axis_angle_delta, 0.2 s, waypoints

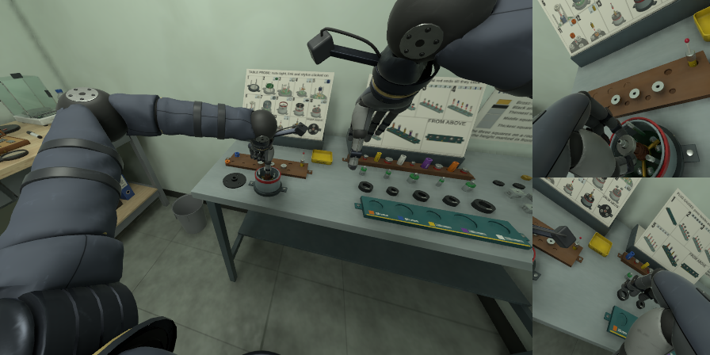R 495 7 270, 0 0 -100, 100 5 0, 96, tips 15 -12 123, 21 106 124, 4 106 125, -13 107 122, -28 104 102. L 589 244 90, 2 -5 -100, -86 -52 0, 10, tips 15 -29 124, 15 -64 126, 7 -44 70, -10 -40 61, -21 -40 55. Camera 128 36 450, 71 33 -62, 42 -91 0

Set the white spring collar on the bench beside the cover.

right position: 0.0 0.0 0.0
left position: -0.1 0.7 2.6; rotation: 0.43 0.14 -0.89 0.1; gripper: 0.0; thumb: 0.0 -0.9 -0.2; index: 0.1 0.9 -0.2; middle: 0.0 0.0 -0.2; ring: 0.0 0.0 -0.3; little: 0.0 0.0 -0.1
